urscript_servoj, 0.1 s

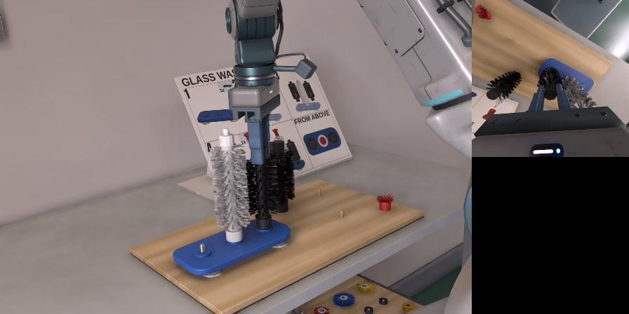R joints -38 29 -45 105 24 56 119, 539 35 171, 0 0 -100, -70 71 0, 23. Torso joints 511. Camera -234 418 434, 88 -38 -29, -42 -91 -7
servoj([-0.6715, 0.5026, -0.7781, 1.8341, 0.4178, 0.9788, 2.0795])
rq_move(202)
set_torso([0.511])

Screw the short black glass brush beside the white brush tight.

servoj([-0.6720, 0.5011, -0.7762, 1.8325, 0.4158, 0.9807, 2.0746])
rq_move(178)
